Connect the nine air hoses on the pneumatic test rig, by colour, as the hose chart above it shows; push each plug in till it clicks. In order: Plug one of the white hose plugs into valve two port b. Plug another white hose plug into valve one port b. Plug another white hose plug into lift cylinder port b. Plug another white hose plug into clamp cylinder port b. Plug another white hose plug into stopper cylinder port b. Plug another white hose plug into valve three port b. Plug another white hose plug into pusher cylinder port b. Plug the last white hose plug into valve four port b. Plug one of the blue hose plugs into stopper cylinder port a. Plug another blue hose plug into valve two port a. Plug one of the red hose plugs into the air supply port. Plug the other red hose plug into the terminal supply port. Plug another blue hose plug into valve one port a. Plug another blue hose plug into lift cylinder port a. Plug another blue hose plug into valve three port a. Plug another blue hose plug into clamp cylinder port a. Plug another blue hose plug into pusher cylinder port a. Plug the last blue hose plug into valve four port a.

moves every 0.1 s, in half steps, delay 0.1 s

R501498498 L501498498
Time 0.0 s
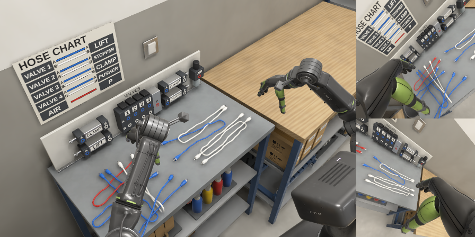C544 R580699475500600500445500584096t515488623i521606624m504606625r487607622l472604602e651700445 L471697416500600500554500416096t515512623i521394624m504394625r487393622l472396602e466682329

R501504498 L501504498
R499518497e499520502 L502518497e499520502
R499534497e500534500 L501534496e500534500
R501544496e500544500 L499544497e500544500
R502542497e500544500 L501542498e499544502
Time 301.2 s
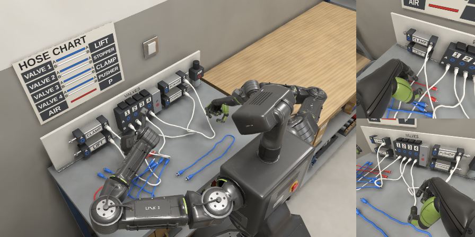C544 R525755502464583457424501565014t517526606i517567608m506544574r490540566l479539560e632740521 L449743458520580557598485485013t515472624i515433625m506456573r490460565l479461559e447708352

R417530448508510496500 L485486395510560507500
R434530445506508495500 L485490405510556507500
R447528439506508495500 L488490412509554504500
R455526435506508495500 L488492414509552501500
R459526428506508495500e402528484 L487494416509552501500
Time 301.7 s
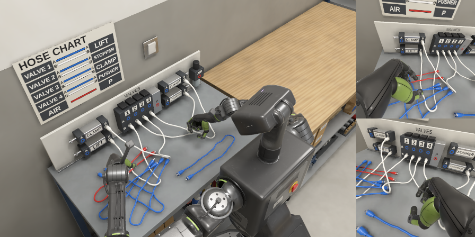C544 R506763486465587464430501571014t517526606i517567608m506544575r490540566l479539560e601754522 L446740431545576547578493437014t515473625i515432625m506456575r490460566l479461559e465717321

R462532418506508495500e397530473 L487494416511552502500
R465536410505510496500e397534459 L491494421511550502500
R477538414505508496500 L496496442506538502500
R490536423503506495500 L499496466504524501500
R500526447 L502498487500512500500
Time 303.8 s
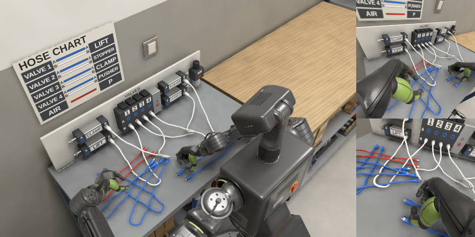C544 R495780457473590465436511576014t517526606i517567608m506544575r490540566l479539560e572767505 L445740413559574532548500412014t515473625i515432625m506456575r490460566l479461559e470719316

R491528496492500494500e501506496
R500518500
R502510501
hold
hold
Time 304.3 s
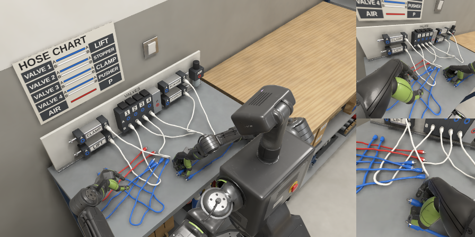C544 R492786456476589460436517575014t517526606i518567607m506544574r490540566l479539560e573768505 L445739413559574532548500412014t515473625i515432625m506456575r490460566l479461559e470719316

Rt500505500i500496500
hold
Ri500496501
Rt500503500i500496501
Ri500496501
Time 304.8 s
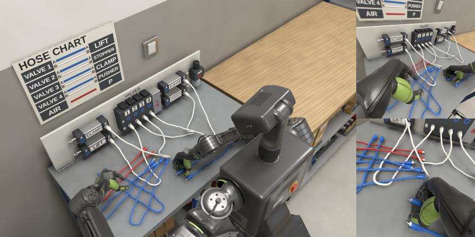C544 R492786456476589460436517575007t517531606i518562607m506544574r490540566l479539560e573768505 L445740413559574532548500412014t515473625i515432625m506456575r490460566l479461559e470719316

Rt500502500i500496500
Ri500495500
Rt500502499i500497499m500500499r500500499l500500499
Rt501508495i502492495m500500497r500500497l500500497
Rt502515491i503487491l501500497
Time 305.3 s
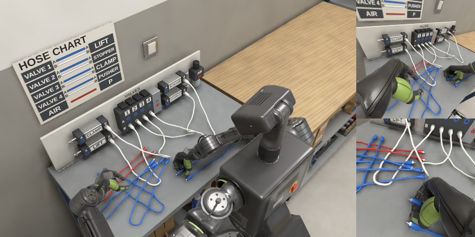C544 R492786456476589460436517575003t517533606i518558607m506544573r490540565l478539559e573768505 L444740413559574532548500412014t515473625i515432625m506456575r490460566l479461559e470719316

Rt502516491i503486491m500500497r500500497
Rt502517492i503484491m500500497r500500497l501501497
Rt502516492m500500497r500500497
Rm500500497r500500497
Ri503484489m500500497r500500497l500500498
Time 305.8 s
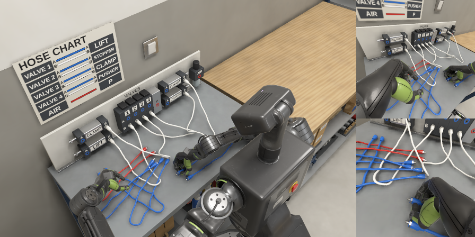C544 R492786456476589460436517575002t518534606i519558608m506544569r490540561l479540555e573768505 L445739413559574532548500412014t515473625i515432625m506456575r490460566l479461559e470719316

hold
Rm500500497r500501497l500500498
R503494499
R503486499m500500497l500501498
R503470499t502514492i502485490m500501498r499501499
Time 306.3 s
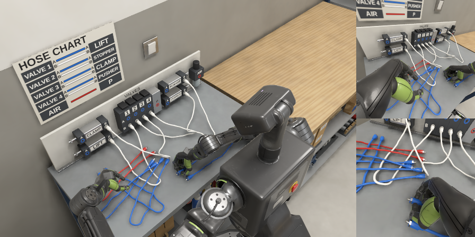C544 R493785456477589460437517575002t517534606i519558608m506544565r490541557l479541552e572768505 L444740413559574532548500412014t515473625i515432625m506456575r490460566l479461559e470719316

R503460499t501510495i501489493m500501498r499501498
R503466499t501506497i500492495l500501499
R502476501r500501499
R502486501r500502499
hold
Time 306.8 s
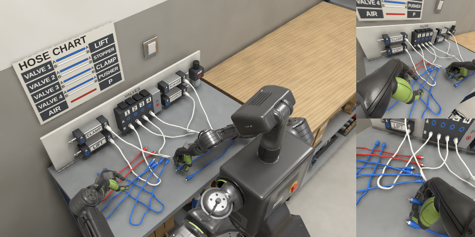C544 R493778456477589460436517575002t518534606i518558608m506545563r490542556l478542551e569765505 L444740413559574532548500412014t515473625i515432625m506456575r490460566l479461559e470719316

hold
hold
hold
hold
R504498501
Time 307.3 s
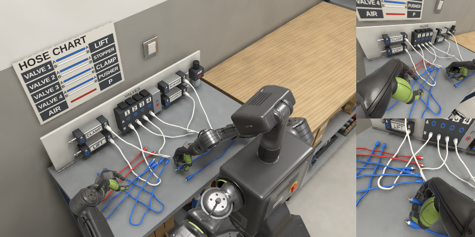C544 R493778456477589460436517575002t518534606i518558608m506545563r490543555l478542551e569765505 L444740413559574532548500412014t515473625i515432625m506456575r490460566l479461559e470719316

hold
hold
hold
R500494507502506501500
R496488517503514502500e491490503
R490478532507526507500e480468515
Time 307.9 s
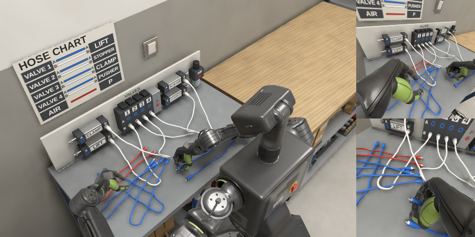C544 R492777457475589461439516577002t518534606i518558608m506545563r490543555l478542551e568764505 L444740413559574532548500412014t515473625i515432625m506456575r490460566l479461559e470719316

R483470549513538509500e471448524
R481466562514548507500e463430526
R479464570514552507500e460418526
R484468576513550506500e470420526
R489470583508546503500e484418528
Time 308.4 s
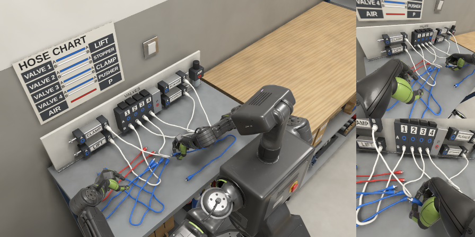C544 R486769474457589486474503596002t518534606i518558608m506545563r490543555l478542551e560746513 L444740413559574532548500412014t515473625i515432625m506456575r490460566l479461559e470719316

R496476584503542502500e495418528
R499476587502542501500e501434523
R499478587500540500500e500460510
R497478585500540500500t501506498i502492495e500458510 L503498499
R499476587497540501500e500462507
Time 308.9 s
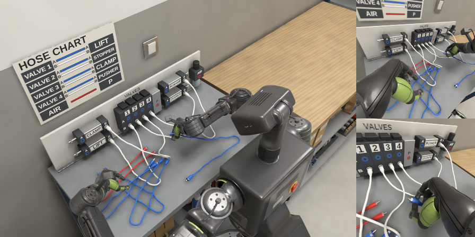C544 R484763498455589506513501599002t518534606i518558608m506545563r490543555l478542551e560730518 L444739413559574532548500412014t515473625i515432625m506456575r490460566l479461559e470719316

R499470587494538501500e499474504
R502456582491534503500e503464507
R505442574485530507500e514452512
R507432568483528510500t500507497i501491495e516438511 Le500496500
R507444563481526514500i501492495e519452511
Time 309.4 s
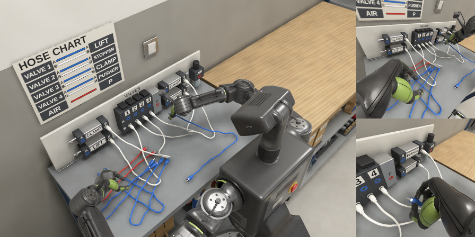C544 R483752520455588512545511589003t518534606i519558608m506545563r490543555l478542551e563718521 L444739413559574532548500412014t515473625i515432625m506456575r490460566l479461559e470719316

R509486564478526514500i501491495e521494512
R510528567477526516500t501506497i502492495e524526511
R509572564480524515500t501508496i502490494e526544511
R508594556484522513500t501510495i502489493
R503592548487518513500t501512495i502487492
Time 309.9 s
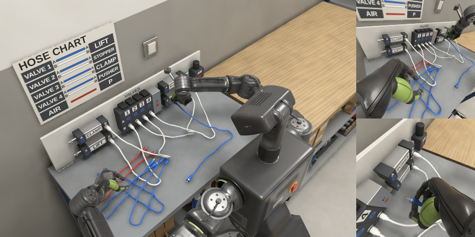C544 R484758538446584507561534571003t518534606i518558608m506545563r490543555l478542551e569724524 L444740413559574532548500412014t515473625i515432625m506456575r490460566l479461559e470719316

R498578542490514510500t501514494i503486491
R492558536495508507500t502515492i503484489
R485536529498504503500t502517491
R488518521t503516491i502484489
R492508512t502515492i503485490
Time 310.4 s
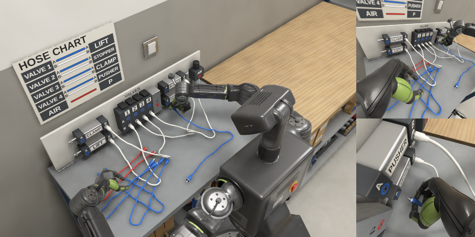C544 R481775548441581506565542563002t518534606i518558608m506545563r490543555l478542551e568731522 L444740413559574532548500412014t515473625i515432625m506456575r490460566l479461559e471720316

Rt502513493i503487491
Rt501508496i502491494m500501499
Rt501506497i502492495
hold
R502498501
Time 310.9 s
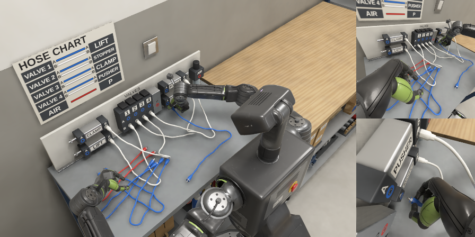C544 R481776549441581507565542563003t518534606i519558608m506546562r490543555l478542551e568732521 L444740413559574532548500412014t515473625i515432625m506456575r490460566l479461559e471720316

R499500504497498498500
R495500507492496494500
R493502510491494492500
R495502511493494493500
R496500509495498497500
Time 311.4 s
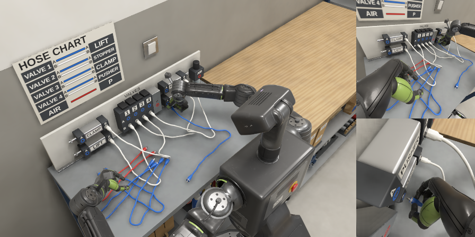C544 R479777551445584500565542563003t518533606i519558608m506546562r490543555l478542551e563730520 L444740413559574532548500412014t515473625i515432625m506456575r490460566l479461559e470720316

R497496508
hold
R501492503t501508497m500499501
R501492503t501509496i501490494
R501492503t502511495i502488492
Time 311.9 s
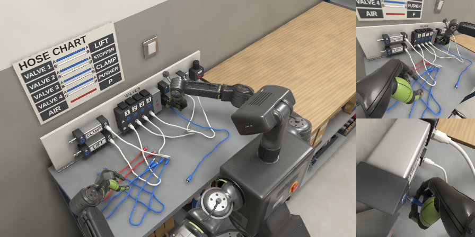C544 R479776552446584499565543562003t518534606i519558608m506545562r490543555l478542551e562730519 L445740413559574532548500412014t515473625i515432625m506456575r490460566l479461559e470720316

R501492503t502513493i503487491
R501490503t502515492i503485490
R501490503t503516491i504484489
R501490503
hold
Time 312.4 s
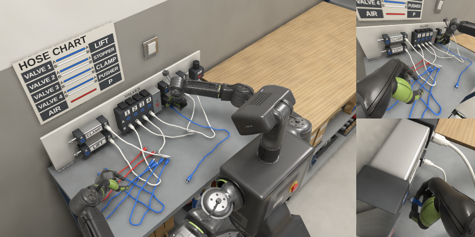C544 R479775552446584499566543562002t518534606i518558608m506545563r490543555l478542551e562729519 L444740413559574532548500412014t515473625i515432625m506456575r490460566l479461559e470719316

R502494504t502515492i503486490
R502492504i504485490
R503490502t502516492i504484489
R502492504
R503496507t502516491
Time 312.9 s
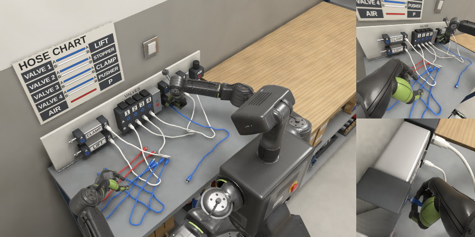C544 R478774552446584499565543562002t518534606i518558608m506545563r490543555l478542551e561728519 L444740413559574532548500412014t515473625i515432625m506456575r490460566l479461559e470720316

hold
hold
hold
R500496507500496500500
R496496509500492500500
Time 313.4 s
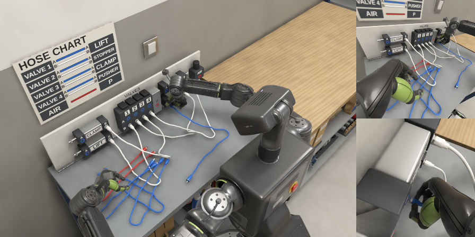C544 R478774553447584498565543563002t518534606i518558608m506545563r490543555l478542551e561728519 L444740413559574532548500412014t515473625i515432625m506456575r490460566l479461559e470719316

R493494510
R492492512502498501500
R490492515
R487492515
R489494512
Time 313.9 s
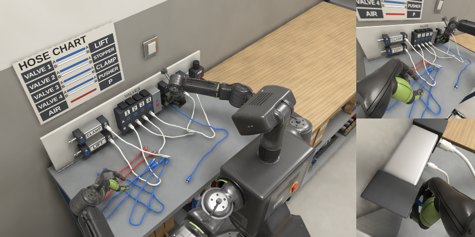C544 R477774554447585496563542565002t515534606i518558608m506545563r490543555l478542551e559728517 L445740413559574532547500412014t515473625i515432625m506456575r490460566l479461559e470719316

R493498510
hold
hold
R501500503504502505500
R507500497509504508500
